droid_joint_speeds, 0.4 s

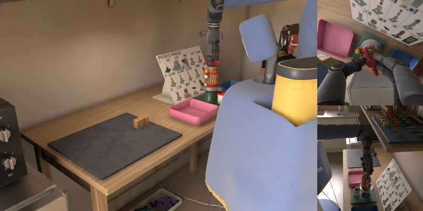R joints 157 28 -133 109 -69 51 -153, 648 -186 249, 0 0 -100, 66 -75 0, 19, tips 0 -20 176, 15 17 178, -15 26 178. Torso joints 396. Base. Camera -702 816 645, 83 -41 -37, -45 -90 0

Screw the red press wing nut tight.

[-0.05, 0.03, 0.09, -0.01, -0.11, -0.03, 0.70, 0.97, 0.000, 0.000, 0.000, 0.000, 0.000, 0.000, 0.000, 0.000, 0.000, 0.000, 0.000, 0.000, 0.000]
